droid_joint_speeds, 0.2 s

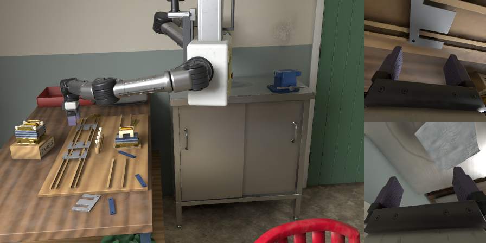R joints 115 29 69 119 67 86 29, 48 -623 283, 0 0 -100, 0 100 0, 94. L joints 82 15 -90 59 84 -84 58, 662 101 62, 0 0 -100, -25 97 0, 78. Torso joints 305. Base. Camera -167 1787 703, 16 -92 -35, -99 -16 -2

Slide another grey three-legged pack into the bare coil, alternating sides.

[0.00, 0.00, 0.00, 0.00, 0.00, 0.00, 0.00, 0.00, -0.09, -0.03, -0.01, -0.06, -0.05, 0.08, -0.03, 0.17, 0.000, 0.000, 0.000, 0.00]
